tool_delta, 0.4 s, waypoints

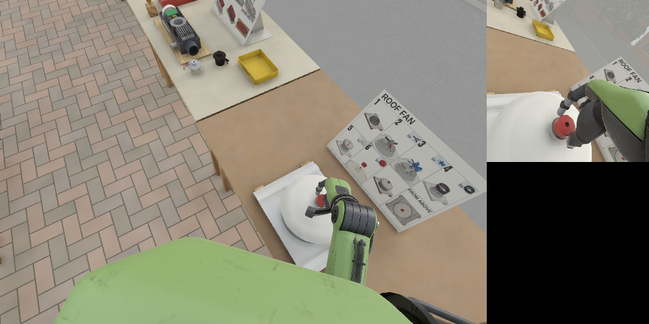R 241 680 221, 0 100 0, 28 0 96, 12, tips -2 29 125, 33 67 126, 6 45 69, -10 42 62. Base. Camera 878, 0 89 46, 100 0 0

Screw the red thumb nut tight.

R500500500500500500506t508495500i490505500m500499502r500499501
